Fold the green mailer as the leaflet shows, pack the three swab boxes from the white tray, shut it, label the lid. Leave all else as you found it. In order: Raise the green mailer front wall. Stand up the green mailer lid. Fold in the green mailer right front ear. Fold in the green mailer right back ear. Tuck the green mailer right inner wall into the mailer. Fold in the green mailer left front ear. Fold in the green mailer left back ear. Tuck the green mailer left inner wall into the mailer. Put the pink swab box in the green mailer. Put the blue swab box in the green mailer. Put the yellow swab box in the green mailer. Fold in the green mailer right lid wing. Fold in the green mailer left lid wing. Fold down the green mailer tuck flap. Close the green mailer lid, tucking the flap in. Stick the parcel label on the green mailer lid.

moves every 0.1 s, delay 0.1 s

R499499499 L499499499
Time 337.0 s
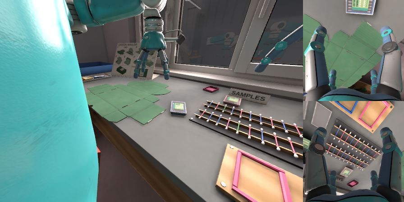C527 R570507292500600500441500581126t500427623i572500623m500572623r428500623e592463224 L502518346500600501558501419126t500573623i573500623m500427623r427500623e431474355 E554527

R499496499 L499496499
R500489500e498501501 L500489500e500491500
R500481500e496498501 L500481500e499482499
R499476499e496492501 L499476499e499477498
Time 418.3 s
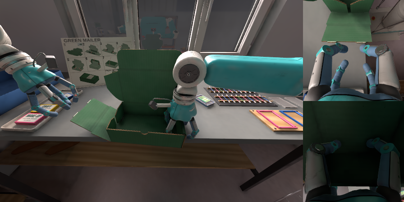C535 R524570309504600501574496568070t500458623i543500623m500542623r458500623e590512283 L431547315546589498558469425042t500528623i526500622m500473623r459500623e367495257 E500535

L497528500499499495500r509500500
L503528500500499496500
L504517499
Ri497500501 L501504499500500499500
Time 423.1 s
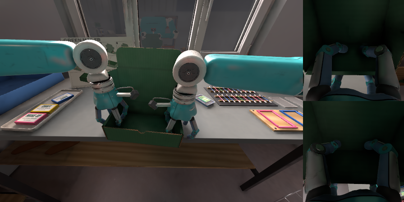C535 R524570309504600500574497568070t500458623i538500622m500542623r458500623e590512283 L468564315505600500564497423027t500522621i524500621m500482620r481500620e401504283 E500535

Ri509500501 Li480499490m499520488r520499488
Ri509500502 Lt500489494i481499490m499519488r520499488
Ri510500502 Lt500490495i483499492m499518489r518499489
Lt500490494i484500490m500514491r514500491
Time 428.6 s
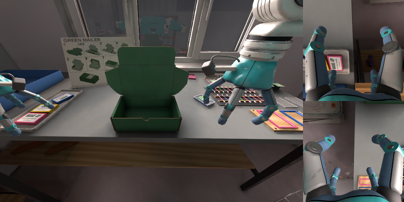C535 R554540299500600500570500571097t500445623i555500623m500555623r445500623e622493275 L401549302500600501567500426126t500572623i573500623m500427623r427500623e358477246 E500535

L447499482500501501500
L470499490
hold
hold
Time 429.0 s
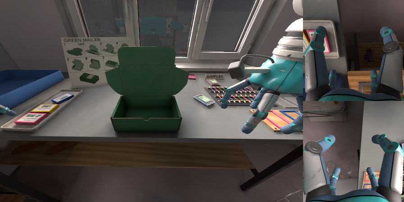C535 R559539294500600500571500570097t500445623i555500623m500555623r445500623e628491270 L380549295500600501566501425126t500572623i573500623m500427623r427500623e354466234 E500535

hold
hold
hold
R500500499
hold
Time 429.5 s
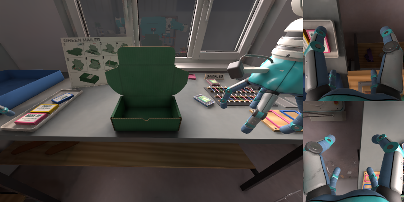C535 R559540294500600500571500570097t500445623i555500623m500555623r445500623e627491270 L380549295499600501566501425126t500572623i573500623m500427623r427500623e354466234 E500535

R500500499
hold
hold
hold
B506500500
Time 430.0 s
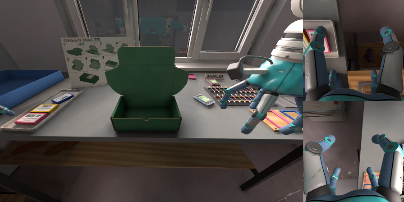C535 R559540294500600500571500570097t500445623i555500623m500555623r445500623e627491270 L380549295499600501566501425126t500572623i573500623m500427623r427500623e354466234 E500535

B520500500
B532500500
B535500500
B530500500
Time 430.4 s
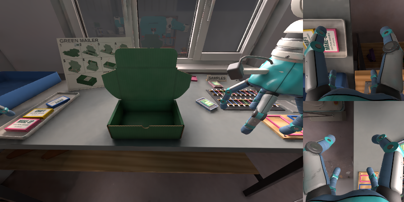C535 R559540294500600500571500570097t500445623i555500623m500555623r445500623e627491268 L380549295499600500566501425126t500572623i573500623m500427623r427500623e354466232 E500535

B517500500
hold
hold
hold
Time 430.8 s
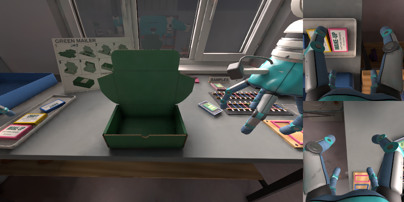C535 R559540294500600500571500570097t500445623i555500623m500555623r445500623e627491270 L380549295499600501566501425126t500572623i573500623m500427623r427500623e354466234 E500535

hold
hold
hold
hold
